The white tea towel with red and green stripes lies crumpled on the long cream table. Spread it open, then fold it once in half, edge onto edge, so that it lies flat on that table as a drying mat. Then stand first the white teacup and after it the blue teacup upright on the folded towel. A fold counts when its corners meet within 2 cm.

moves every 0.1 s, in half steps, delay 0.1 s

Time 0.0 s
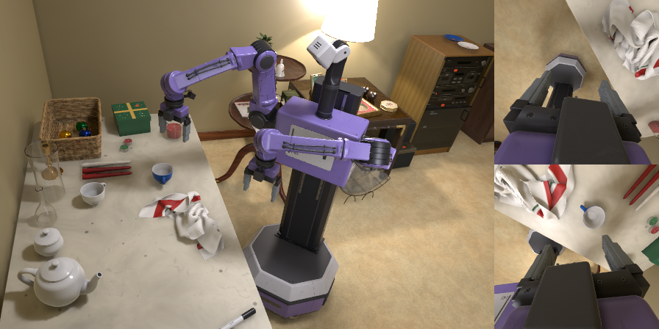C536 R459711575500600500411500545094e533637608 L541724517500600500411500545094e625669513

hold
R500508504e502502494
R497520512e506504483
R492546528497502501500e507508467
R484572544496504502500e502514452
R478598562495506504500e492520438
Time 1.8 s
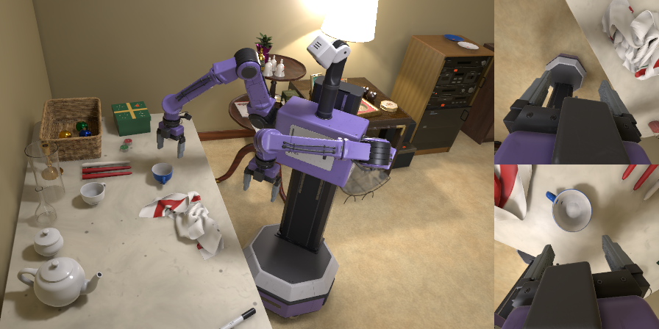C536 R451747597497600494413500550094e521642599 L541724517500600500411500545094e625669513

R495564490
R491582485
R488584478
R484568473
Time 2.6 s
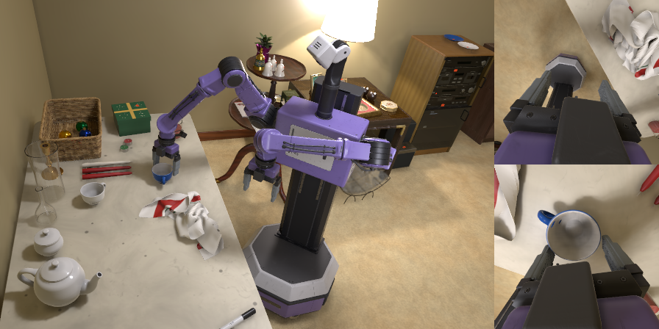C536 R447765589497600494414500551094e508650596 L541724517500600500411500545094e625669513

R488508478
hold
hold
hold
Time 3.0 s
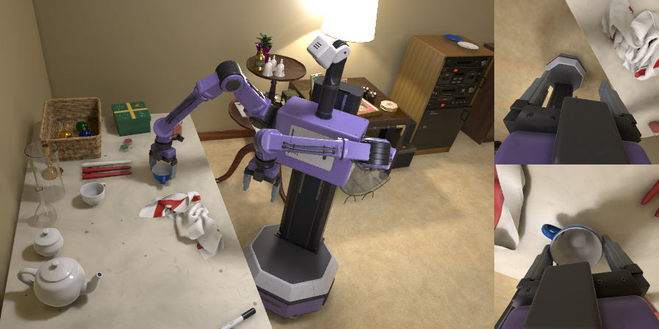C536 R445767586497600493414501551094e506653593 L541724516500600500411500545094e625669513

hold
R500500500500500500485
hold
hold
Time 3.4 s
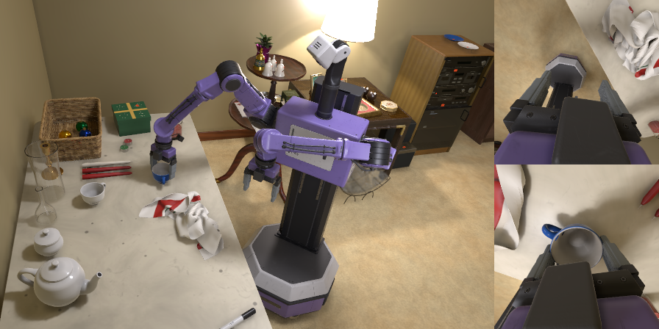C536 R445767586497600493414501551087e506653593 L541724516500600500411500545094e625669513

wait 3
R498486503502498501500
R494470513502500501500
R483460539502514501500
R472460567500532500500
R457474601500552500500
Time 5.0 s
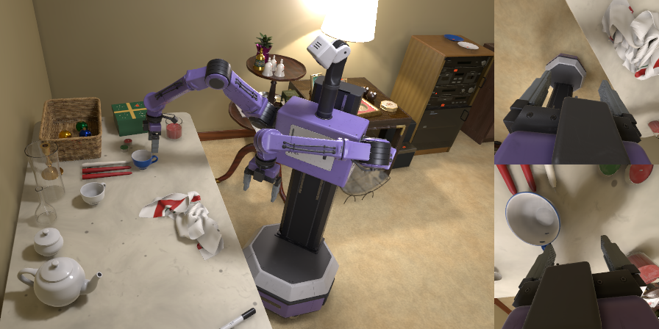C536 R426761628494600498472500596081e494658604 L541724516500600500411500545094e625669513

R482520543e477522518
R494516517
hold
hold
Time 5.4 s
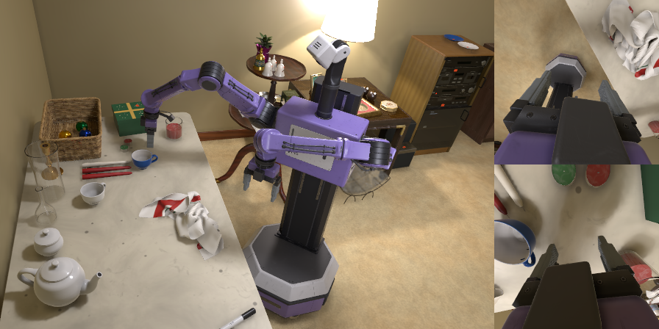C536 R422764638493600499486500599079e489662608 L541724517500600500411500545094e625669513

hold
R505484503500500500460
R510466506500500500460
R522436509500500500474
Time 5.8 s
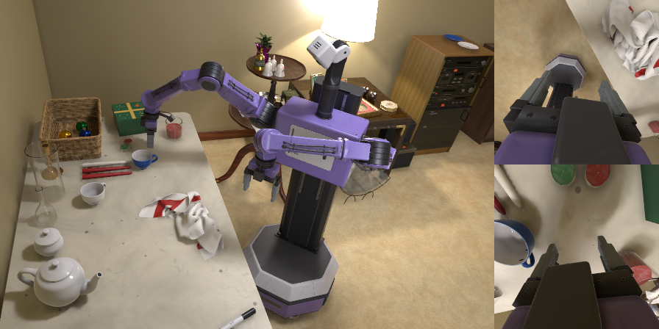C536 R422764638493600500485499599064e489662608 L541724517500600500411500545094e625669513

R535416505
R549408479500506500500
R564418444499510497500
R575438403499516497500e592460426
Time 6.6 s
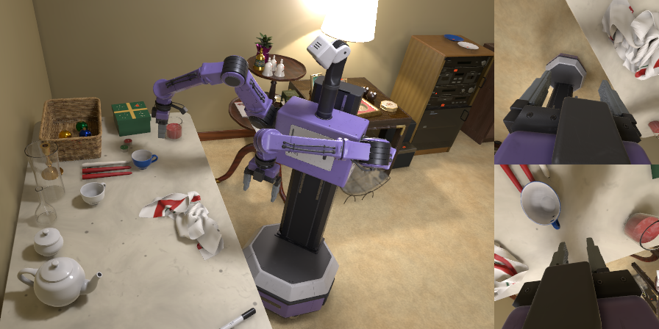C536 R439743621494600501496499600038e512649594 L541724516500600500411500545094e625669513

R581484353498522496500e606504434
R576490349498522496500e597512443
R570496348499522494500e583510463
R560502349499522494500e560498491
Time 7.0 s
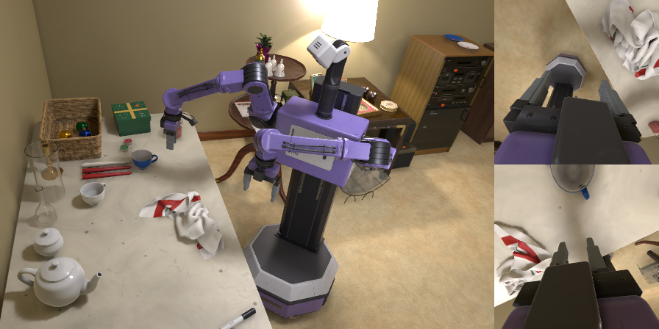C536 R453740597495600501509500600038e530649582 L541724517500600500411500545094e625669513

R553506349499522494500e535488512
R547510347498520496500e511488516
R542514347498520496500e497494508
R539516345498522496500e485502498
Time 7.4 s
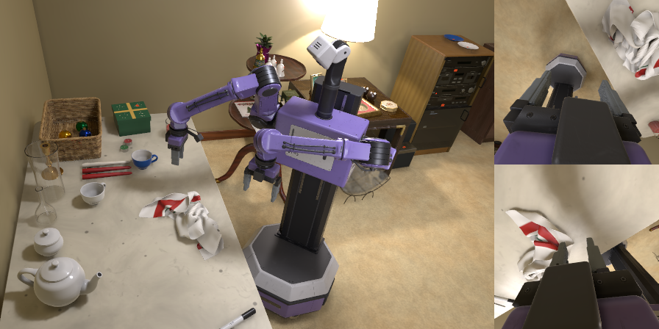C536 R462740572497600501521499598038e538648581 L541724517500600500411500545094e625669513

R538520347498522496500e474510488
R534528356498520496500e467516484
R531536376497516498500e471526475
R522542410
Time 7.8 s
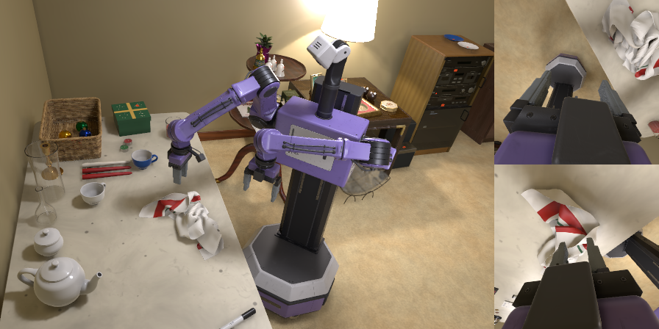C536 R469743547499600502533499594038e536650580 L541724516500600500411500545094e625669513

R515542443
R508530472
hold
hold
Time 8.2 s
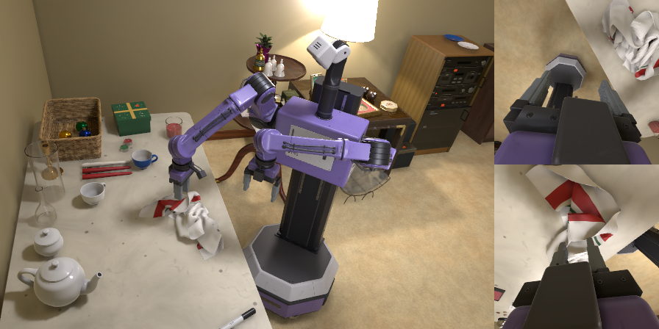C536 R472750535500600501537499593038e533654575 L541724516500600500411500545094e625669513

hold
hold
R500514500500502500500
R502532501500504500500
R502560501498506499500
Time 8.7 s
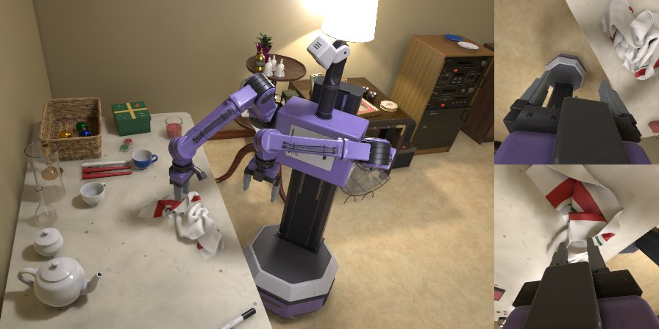C536 R472751534500600500537500593038e532654575 L541724516500600500411500545094e625669513

R502578501498506499500
R502580501
R502568501500504500500
R502550501
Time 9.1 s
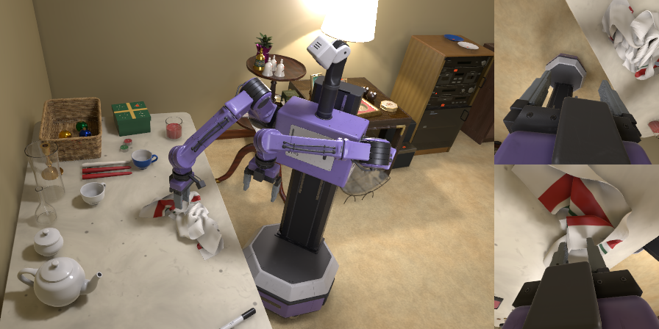C536 R472762535501600500540500592038e529658572 L541724516500600500411500545094e625669513

R502536501
R502522501
hold
hold
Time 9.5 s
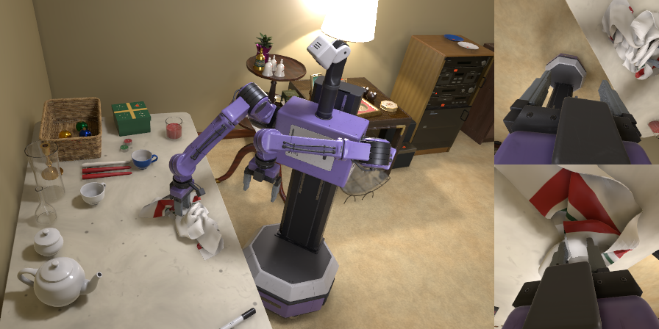C536 R472769535500600500541500591038e527662570 L541724516500600500411500545094e625669513

R500500500
hold
R500500500500500500490
R500500500500500500490
R500500500500500500490
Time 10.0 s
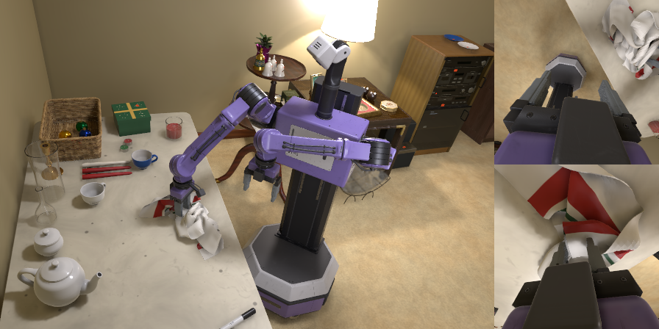C536 R472770535500600500541500591038e527662570 L541724516500600500411500545094e625669513

R500500500500500500490
R500500500500500500490
R500500500500500500490
R500498500500500500491
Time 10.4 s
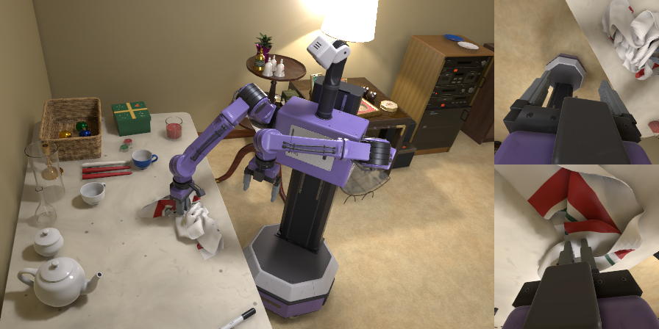C536 R472770535500600500541500591018e527662569 L541724517500600500411500545094e625669513

R500498500500500500491
R500498500500500500491
R500500500
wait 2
R500500500500500500491
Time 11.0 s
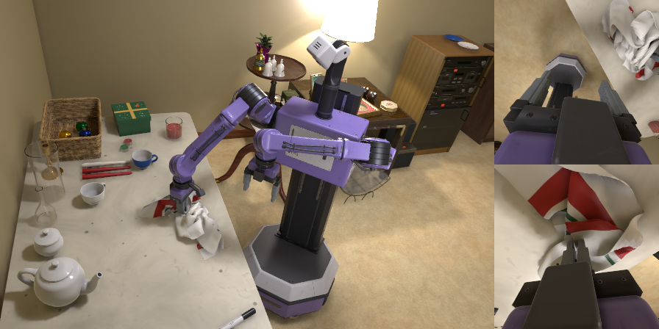C536 R472770535500600500541500591009e527662569 L541724516500600500411500545094e625669513

hold
hold
hold
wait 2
R501482503500494500500 L500500500500500500460
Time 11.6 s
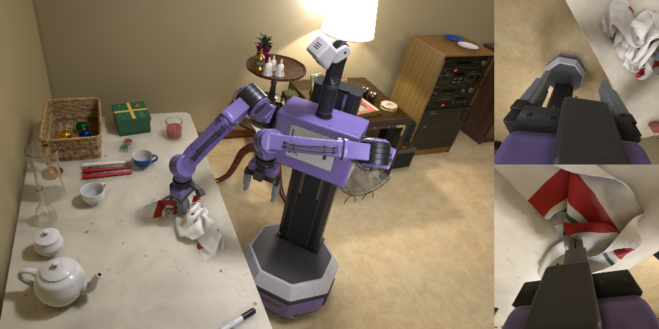C536 R472770535500600500541500591002e527662569 L541724516500600500411500545094e625669513

R498462506500488500500 L500500500500500500460
R496430514500480500500 L500500500500500500466
R494410525500470500500e521454537 L500500500500498500500
R491404537500458500500e519448548 L497502498501492503500
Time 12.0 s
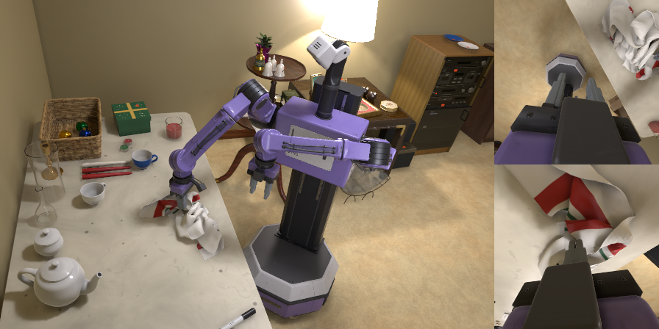C536 R472763536500600499534500594002e528659572 L541724516500600500411500545042e625669513

R488414552502446501500 L494504494502480504500
R483434568502434501500 L486508484503460507500
R480452580502422501500 L480512476505442510500
R478466590501416498500 L474516470506430513500
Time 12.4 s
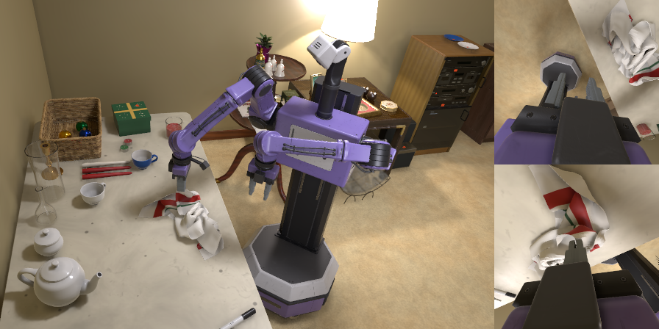C536 R470749545499600499503501600002e530650581 L539725515498600501405497532042e625670512

R477474597501412498500 L471518467506424516500
R476480601503412499500 L471518467506420516500
R476484601502410501500 L469518466506418516500
R476490605502412501500 L471520467506418516500
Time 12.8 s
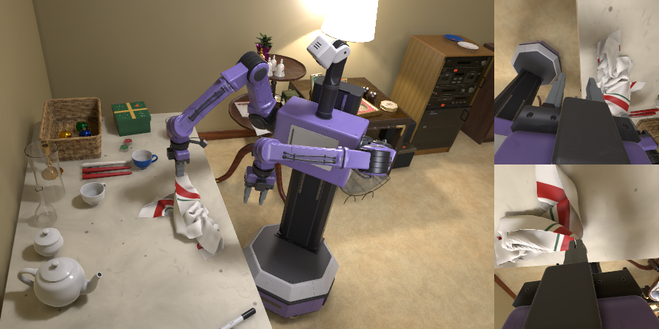C536 R466745561500600499454501589002e526643594 L535728510489599502401489489042e625674510

R475494610500412500500e478480583 L471520467506420516500
R473500618500412500500e486486567 L470522469505420515500
R474506623502410501500e495490549 L470522469506420516500
R474512628502410501500e494494539 L466530467511420516500
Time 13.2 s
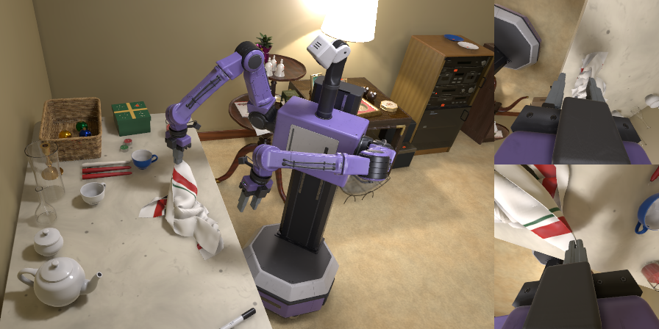C536 R461744579500600499416501555002e522639609 L529732504480598498419482445042e625677508

R473516629502412501500e492498535 L461534464514422519500
R473518629502414501500e487502527 L455542462518422521500
R474518623502416501500e484504521 L453548463519424522500
R478514602502432501500e485504512 L450552463522424521500
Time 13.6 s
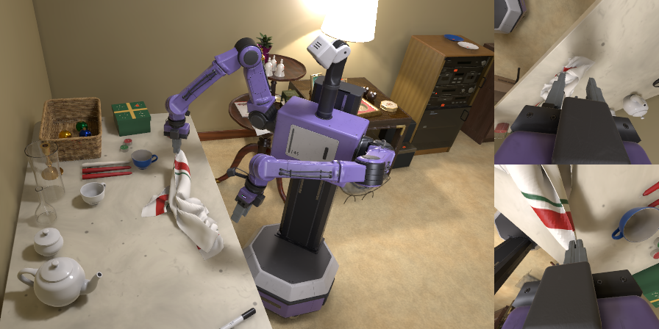C536 R457746601500600499400500507002e521638616 L523738498472596495454482413042e623682507

R483510575502450501500e489504507 L450554466524424522500
R490504541503472502500 L449554468524424522500
L452554467521428523500
R500500504502496501500 L459544474519442519500
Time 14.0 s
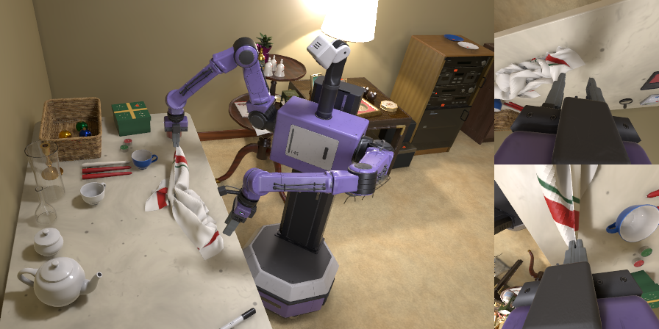C536 R454748613500600499402500478002e518639618 L514747492463593493498492400042e619690506

R499500502 L472532480512458515500
L485516490506476509500
hold
hold
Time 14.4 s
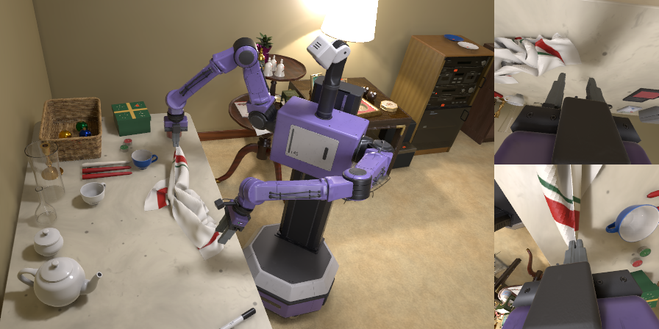C536 R454748613500600500403500478002e518639618 L510752489458590490522500402042e616696506

L500500500
hold
L497502501500500500497
L493512500501498498500
L487524499501494498500
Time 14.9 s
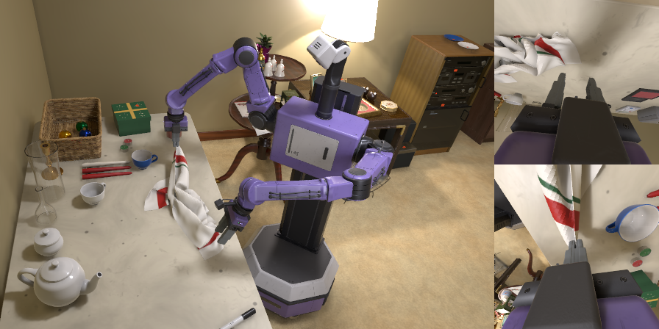C536 R454748613500600500402500478002e518639618 L509752489457590490522500403042e616696506

L474546496501490498500
L465564495501488498500
L459576493502486497500
L459578493500486496500
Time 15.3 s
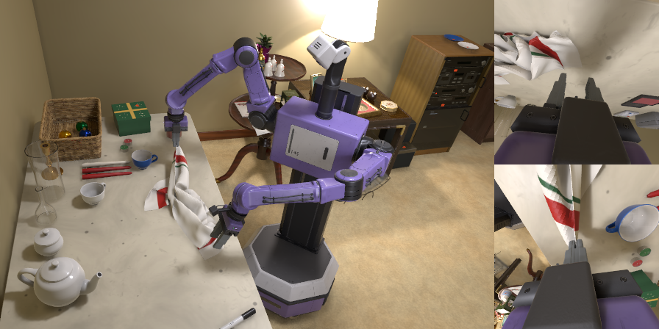C536 R454748613500600500402500478002e518639618 L505760489459591489528500404039e611700509

L467568496499488497500
L478554498498492499500
L489542498
L496532500
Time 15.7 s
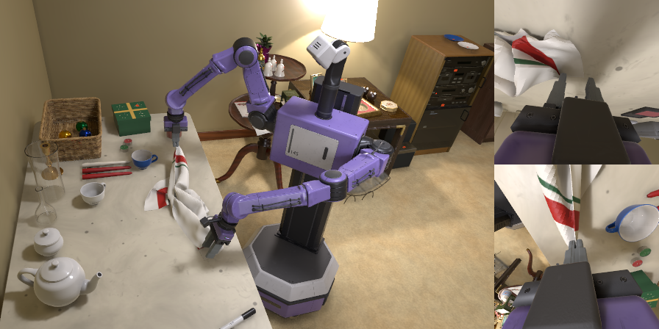C536 R454748613500600500402500478002e518639618 L500771488462591487534500406039e602708517

L500522500
L500510500
hold
hold
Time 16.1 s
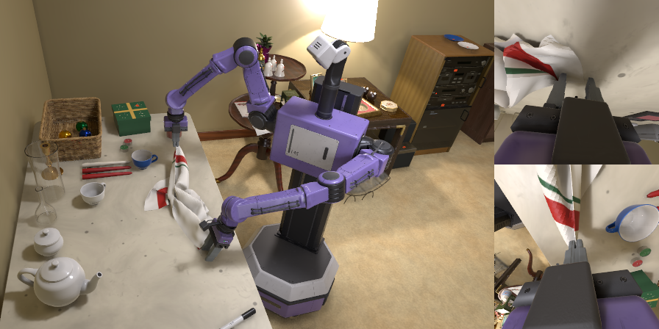C536 R454748613500600500402500478002e518639618 L500775488462591486534500406039e601711518

L500502500500500500461
hold
hold
hold
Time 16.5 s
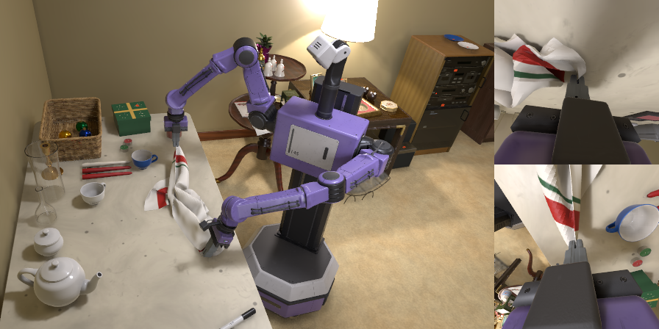C536 R454748613500600500402500478002e518639618 L500775488462591486534500406002e601711518

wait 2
Re501500479
Re505504444
Re508512408
Re510522390
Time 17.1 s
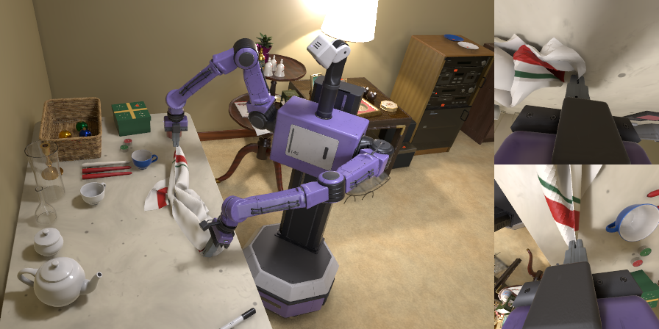C536 R454748613500600500402500478002e519639615 L500775488462591486534500406002e601711518

Re509532385
Re508542387
R500500500e505554387
Re504564389
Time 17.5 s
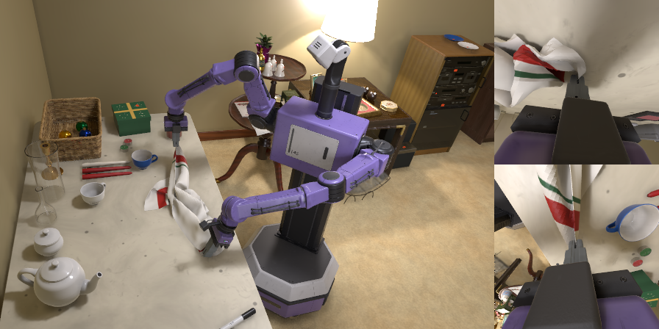C536 R454748613500600500402500478002e520644596 L500775488461591486534500406002e601711518

Re502574392
Re499584397
Re496594405
Re494602413
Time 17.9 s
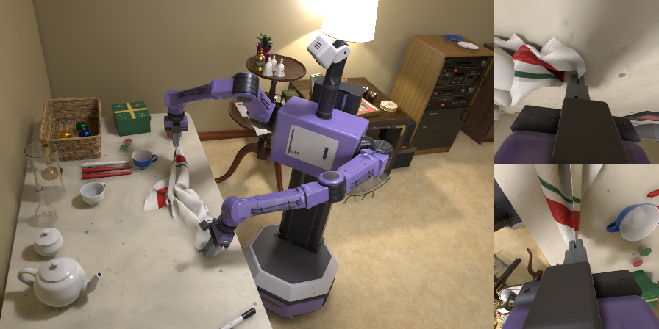C536 R454748613500600500402500478002e521655578 L500775488461591486534500406002e601711518

Re490608423
Re488614433
Re488616445
R500500500e486620455
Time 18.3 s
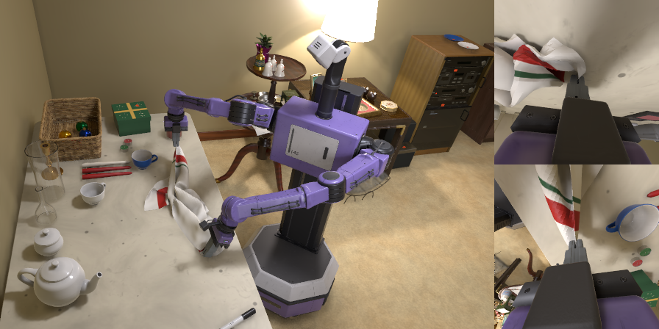C536 R454748613500600500402500478002e520673564 L500775488461591486534500406002e601711518

Re483618468
Re482620477
R497498501e482606487 L501498498
R494490506498498503500e483570497 L504484493494504501500
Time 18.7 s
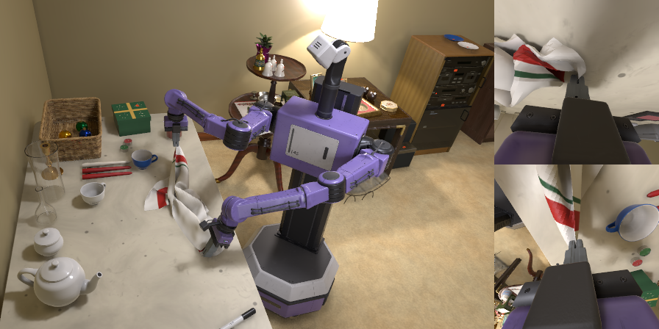C536 R454748613500600500403500478002e517693557 L500775488461591486534500406002e601711518

R489478510497498505500 L509462489489508502500
R486458508495496511500 L515430481479516503500
R483442504496496514500 L522406476472522503500
R481432497495496518500 L525392471466526505500
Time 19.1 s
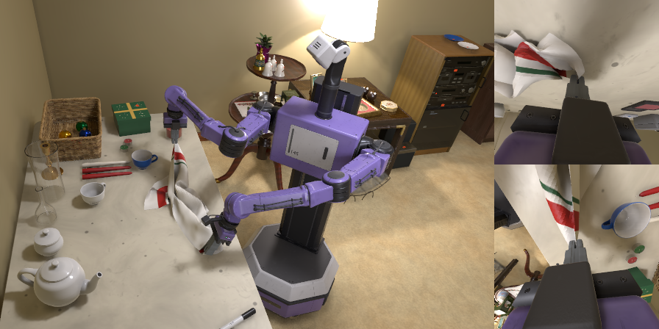C536 R452744614496600498403496476002e515701557 L501768486459589481529493404002e604707515

R479430492495496518500e505468503 L528388468465526506500
R478428486494494520500e508470503 L527386465464528505500
R476422482492494523500e509476501 L529380462464528505500
R472408470491492530500e517470499 L533366455458532507500
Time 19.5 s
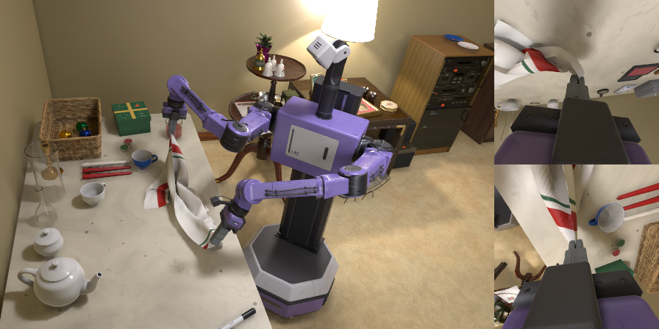C536 R449732613486599496405485474002e515695558 L505749480453583470514474405002e613695509

R469394459488490537500e527464498 L539354449454536506500
R467386448488488542500e535462496 L544344445451538507500
R467382444487488544500e537462497 L547342445450538508500
R464382441488488542500e534468498 L544340445450538508500
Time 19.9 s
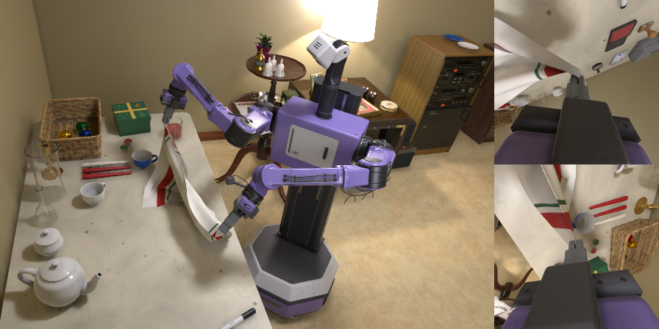C536 R444715606466593488412464470002e519689558 L512725472443572460497450414002e625683505

R465380440486490541500e533468500 L544340445450538508500
R466380438485490543500e531474500 L544342445448540507500
R467378436484488544500e531476500 L545342443450538508500
R468374435484488547500e528480501 L546346442450538508500
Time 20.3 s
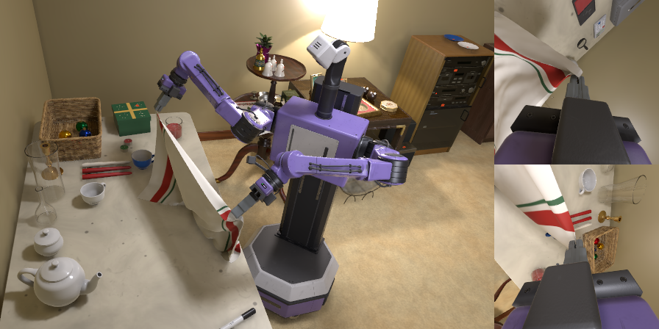C536 R438695596446581478425442469002e525684557 L519698463430556456482427434002e638676504

R468370430485486550500e527486498 L546350442452536508500
R472368421484488551500e527494495 L546358442454534506500
R477376417485488550500e526504493 L544370445458530507500
R484400428488490542500 L537398453465522506500
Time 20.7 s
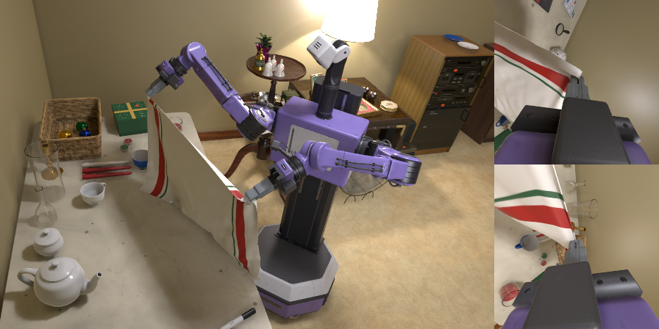C536 R433673583428561467446421470002e529681558 L527673454419541459475411461002e647675503

R488430448491494530500 L527430465476516504500
R491464473 L515464481
R494486491497500508500
hold
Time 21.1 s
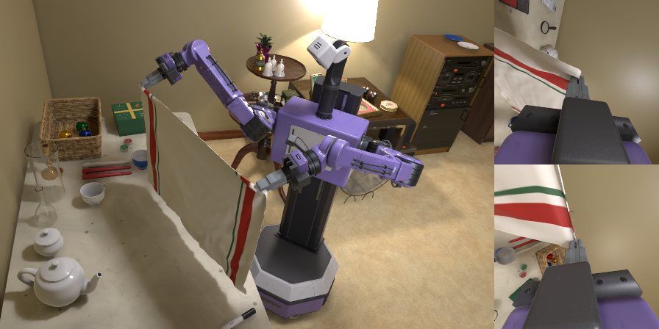C536 R431661574421547461461412473002e533681557 L531661449414534462474407476002e648675503

hold
L502502497
hold
hold
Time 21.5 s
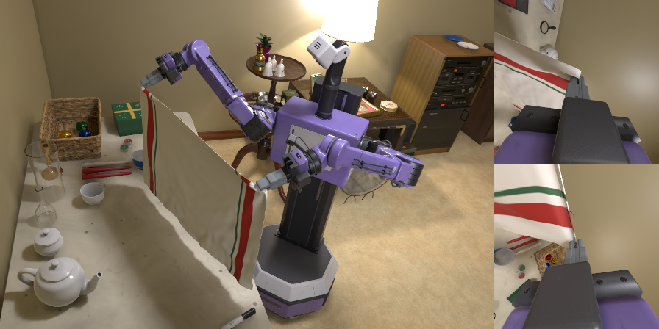C536 R431661574421546461462412473002e533681557 L531661449414534462474407476002e648675503

L499504497500498500500
hold
hold
hold
